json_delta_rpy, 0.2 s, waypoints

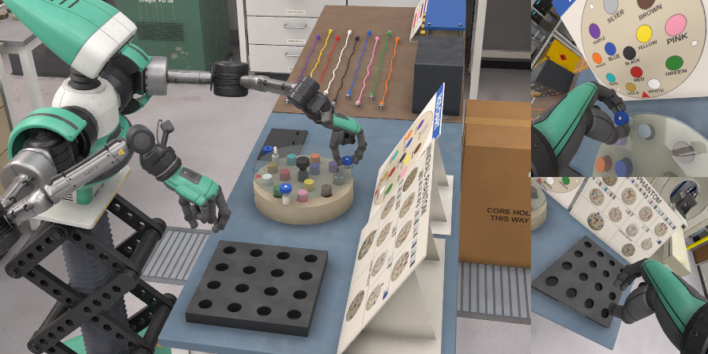R 433 -344 180, 0 0 -100, 100 1 0, 31, tips 15 24 124, 23 70 125, 6 70 125, -10 40 66, -22 39 59. L 671 92 95, 0 0 -100, -87 -49 0, 24, tips 15 -28 124, 24 -66 125, 6 -66 126, -10 -40 66, -22 -39 60. Base. Camera 848 -1540 1039, -20 83 -52, 98 20 -5

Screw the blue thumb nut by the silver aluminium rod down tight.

{"right": {"position": {"x": -0.6, "y": 2.1, "z": 0.9}, "rotation": {"roll": -0.1, "pitch": 0.0, "yaw": 0.0}, "grip": 0.31, "thumb": {"thumb_x": 0.3, "thumb_y": 0.3, "thumb_z": 0.0}, "index": {"index_x": 0.0, "index_y": -0.1, "index_z": 0.0}, "middle": {"middle_x": 0.0, "middle_y": -0.2, "middle_z": 0.0}, "ring": {"ring_x": -0.1, "ring_y": 0.1, "ring_z": 0.0}, "little": {"little_x": 0.2, "little_y": 0.0, "little_z": 0.0}}, "left": {"position": {"x": -1.9, "y": 2.0, "z": -0.4}, "rotation": {"roll": -0.1, "pitch": 0.5, "yaw": -29.5}, "grip": 0.08, "thumb": {"thumb_x": 0.0, "thumb_y": -1.0, "thumb_z": 0.0}, "index": {"index_x": 0.0, "index_y": -1.0, "index_z": 0.0}, "middle": {"middle_x": 0.0, "middle_y": 0.2, "middle_z": -0.2}, "ring": {"ring_x": 0.0, "ring_y": 0.0, "ring_z": 0.1}, "little": {"little_x": 0.1, "little_y": 0.0, "little_z": 0.1}}, "base": {"forward": 0.0, "left": 0.2, "turn_left": 0.0}}
